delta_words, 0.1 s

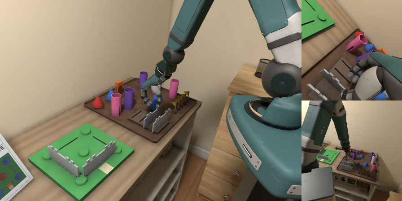R 50 445 724, 25 97 -7, -80 24 54, 28, tips 15 25 124, 21 68 125, 4 68 125. Base. Camera 557, 4 51 86, 100 -9 0

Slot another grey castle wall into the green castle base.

R right 6 down 3 away 7 tipaway 1 close 1t500499500m500500500 B500500500
